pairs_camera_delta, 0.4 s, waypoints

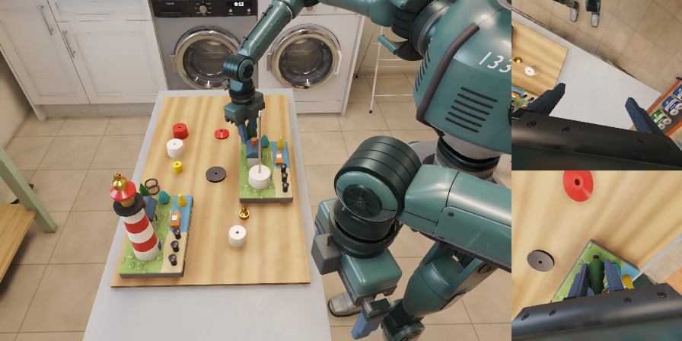R -19 -98 1023, 11 75 65, 68 -54 50, 28. L 112 152 471, 1 69 72, 27 69 -67, 110. Base. Camera 1595, -1 -69 -72

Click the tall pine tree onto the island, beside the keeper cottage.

R: position x=-1 y=+7 z=+10 rotation rx=+0.0 ry=+0.0 rz=+0.1 grip=-28 | L: position x=+0 y=+0 z=+0 | base forward=+0 left=+0 turn_left=+0.0
